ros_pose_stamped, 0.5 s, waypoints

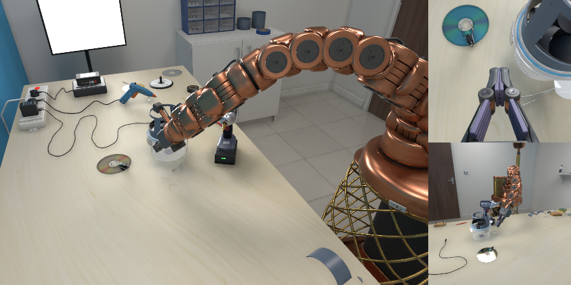R 730 -349 106, 30 -63 -72, -90 -43 1, 0. Camera 870 490 674, -31 -77 -55, -93 37 1
pose: {position: {x: 0.7305, y: -0.3486, z: 0.1057}, orientation: {x: 0.785, y: -0.493, z: 0.317, w: 0.203}}
gripper: {position: 0.0000}

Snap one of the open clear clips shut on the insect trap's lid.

pose: {position: {x: 0.6355, y: -0.3264, z: 0.1381}, orientation: {x: 0.691, y: -0.591, z: 0.317, w: 0.270}}
gripper: {position: 0.0001}
